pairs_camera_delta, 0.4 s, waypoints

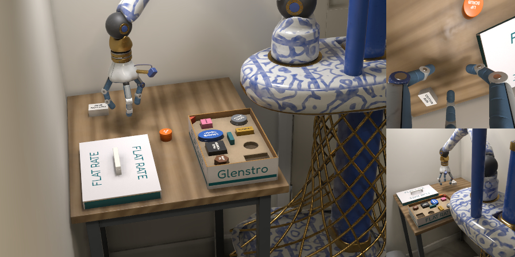R -200 -68 1917, 3 88 48, -69 37 -62, 69, tips 0 -43 146, 37 21 146, -36 21 146. Base. Camera 959, -5 -87 -50

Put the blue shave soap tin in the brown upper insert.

position x=-108 y=-27 z=+106 rotation rx=+0.0 ry=-17.1 rz=-10.5 grip=+1 thumb thumb_x=+0 thumb_y=+0 thumb_z=+0 index index_x=+0 index_y=+0 index_z=+0 middle middle_x=+0 middle_y=+0 middle_z=+0 | base forward=+0 left=+0 turn_left=+0.0
